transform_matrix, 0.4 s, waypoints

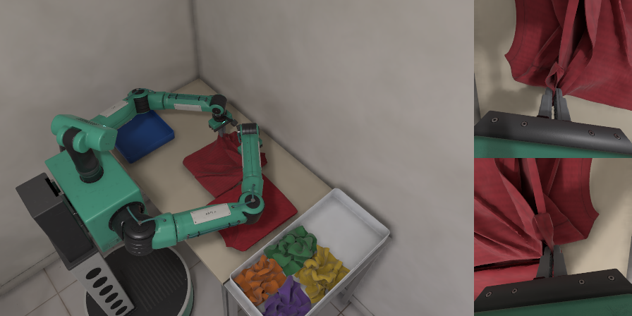R 707 -95 91, 7 0 -100, 100 0 7, 4. L 705 117 92, 7 0 -100, -100 0 -7, 5. Base. Camera -59 -918 1543, 39 47 -79, 77 -64 0
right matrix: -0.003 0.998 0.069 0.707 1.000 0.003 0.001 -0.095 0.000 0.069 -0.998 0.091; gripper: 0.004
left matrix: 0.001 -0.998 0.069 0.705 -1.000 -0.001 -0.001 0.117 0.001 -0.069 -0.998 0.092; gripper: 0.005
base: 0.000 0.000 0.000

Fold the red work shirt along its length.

right matrix: -0.003 0.998 0.056 0.737 1.000 0.003 0.001 -0.096 0.001 0.056 -0.998 0.062; gripper: 0.002
left matrix: 0.000 -0.999 0.050 0.739 -1.000 0.000 0.002 0.115 -0.002 -0.050 -0.999 0.063; gripper: 0.003
